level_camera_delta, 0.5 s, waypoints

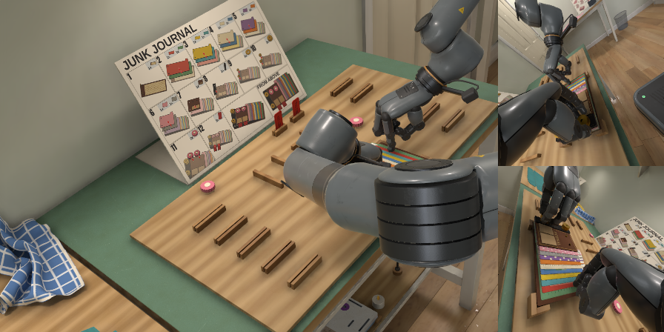R 197 735 975, -16 99 -1, -98 -16 -11, 0, tips 23 42 81, 24 49 124, 6 43 75, -13 40 67. L 115 709 802, 0 100 0, -50 0 -87, 22, tips 17 -26 124, 25 -65 125, 6 -65 125, -13 -40 66. Base. Camera 1581, -9 61 79, 99 14 0

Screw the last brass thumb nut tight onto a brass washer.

R500501500500500500500t500502499i500500499m500500500r500500501 L499501499499570500485t501484496i499506498m500507497r500500495 B500500500
